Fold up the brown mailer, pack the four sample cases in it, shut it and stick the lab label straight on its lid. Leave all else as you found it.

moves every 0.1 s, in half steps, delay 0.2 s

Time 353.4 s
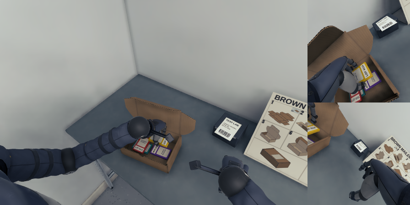C544 R547666327500600500544500590049t515503624i515590626m507544574r490540566l478539559e563604229 L492673373499600499455499410027t515476625i515412625m506455563r490457556l478458551e407656342

hold
L501512498
L499536498
L496558499
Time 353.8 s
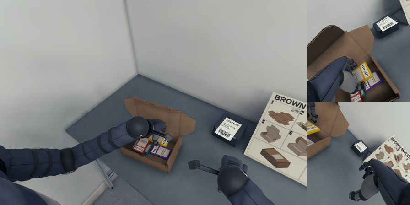C544 R547666327500600500544500590049t515503624i515590626m507544574r490540566l478539559e563604229 L492673373500600500455499410027t515476625i515412625m506455563r490457556l478458551e407656341

L498566499
L498564499
L500558500
L500550500
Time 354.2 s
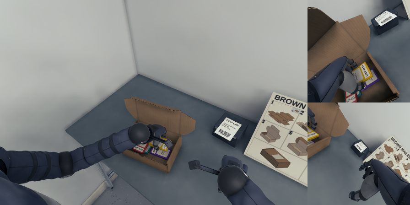C544 R547666327500600500544500590049t515503624i515590626m507544574r490540566l478539559e563604229 L492685373500600499455499410027t515476625i515412625m506455563r490457556l478458551e404659338

L498538499
L498524499
hold
hold
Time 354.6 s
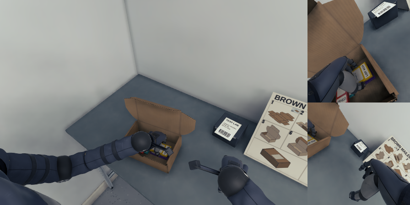C544 R547666327500600500544500590049t515503624i515590626m507544574r490540566l478539559e563604229 L492695373499600499455499410027t515476625i515412625m506455563r490457556l478458551e402660336

hold
R499474510508504510500t500503500 Lt503464486i504544491
R500450523517510521500t500511500i500491500 L500502500t501485497i501519500
R499446535520514526500t500512500 Lt500501500i500499500
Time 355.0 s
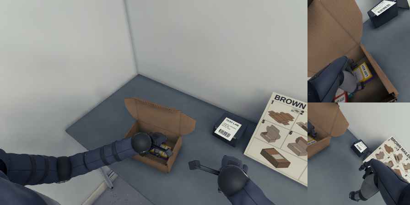C544 R546665327497600502545500589049t515504624i515590626m507544574r490540566l478539559e563603229 L492695373500600499455499410027t514476625i514412625m506455563r490457556l478458551e402660336

R498454545520514526500t500511500i500491499 L498498499t500501500i501498500
R498464555522514527500t500508500i500491500 L500486500t501502500i501497500
R499472560522514527500t501508499i501491499m500500499r500500499 L499470502t501503500i501497500e503494513
R496476561520514526500t500499500i500497500m499500500r500501500 L502442501t501517499i501489500m500501505r500501502l500500502e507490519
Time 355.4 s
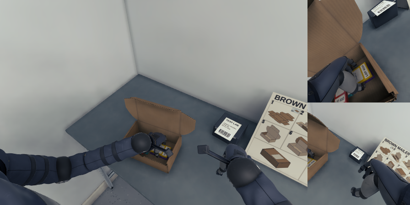C544 R546654337479596518554496584029t515517625i515579625m507544574r490540566l478539559e564603230 L491694373500600499455499410032t514479625i514409625m506455563r490457556l478458551e402660336

R494478561521514524500t500504499i501492499r500500499 L500422500t500519499i500491500m500500506r500502506l500501504e513486520
R494482561521514524500t501516497i502481496m500500498r500500498l501500498 L501412498i500497500m500500506r500501504l501503504
R496488561521514524500t500504500i500496500m501500500r500499500l501500500 L494416500501500498500t500506499i500505500m500500506r500501506l501502505
R496492563522514527500t500495501i499508501m500500501r500500501 L460434496500496485500t500501500i500506500m500501505r500501505l500500503e466504510
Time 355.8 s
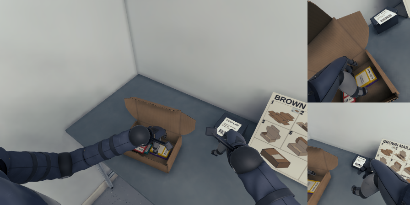C544 R544650351465587534563495577016t515525623i516566624m506544573r490540565l478539559e564608236 L492679373500600500456500410054t515496624i515399625m506456569r490459560l478460555e405658340

R493496564522514527500 L421450493499492471500i500506499r500501505l500500503e404514512
R491502564521514524500 L400460496497490464500i500505500r500500502e373516503
R489510563521514524500 L393462505495492464500m500500501r500500501
R494532552521514524500 L395462515493492463500l501500501
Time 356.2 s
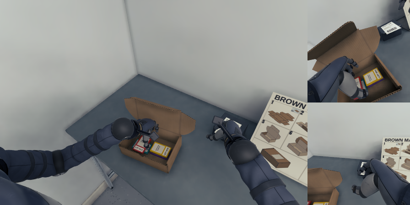C544 R543648365454573551572497570024t515520624i515574625m506544574r490540566l479539559e562616244 L479667372518598500460507408050t515497624i515408625m506457574r490460566l478461559e389659342

R498546537519514524500 L400462527491490463500
R502534517512510516500 L406462541491488464500l500500501
L409462554492488467500
L417464571492488467500
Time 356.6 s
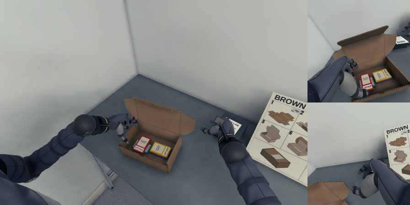C544 R542655374448558563578501563024t515520624i515574625m506544574r490540566l479539559e558626248 L459658378543590497470511405049t515497624i515409626m506457574r490460566l479461559e363659336

L430468583490488468500
L446476595487488470500e455474505
L458484603487486470500e476480512
L471490608489486472500e501490519
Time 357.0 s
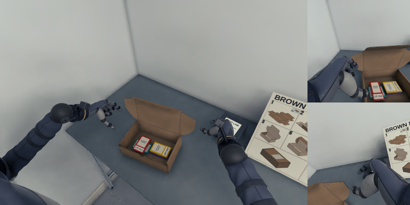C544 R542654374449557564578500563024t515520624i515574625m506544574r490540566l479539559e558627248 L444651394563577495480510402049t515497624i515409626m506457574r490460566l478461560e348654334

L483500609488484474500e522500525
L494522602486484476500
L502540587487484478500
L505532553493488486500
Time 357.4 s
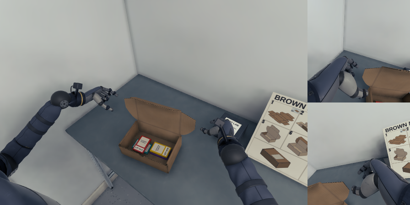C544 R542655374449557564578500563024t515520624i515574625m506544574r490540566l479539559e558627248 L440651417578562496492503400049t515497624i515409626m506457574r490460566l478461560e351653339

R500500500 L504514518497494495500
hold
hold
hold
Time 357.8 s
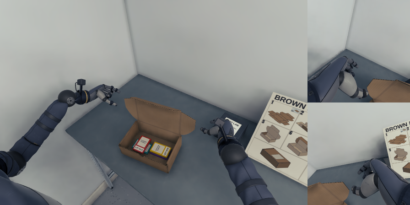C544 R542655374448557564578500563024t515520624i515574625m506544574r490540566l479539559e558627248 L441655424582557498498500400049t515497624i515409626m506457574r490460566l478461560e355654340

hold
R476500512e494510515 L525500490t500492500i500508500
R452500525e486524529 L549500478t500488500i500511500
R445500529e480532536 L556500476t500489500i500511500
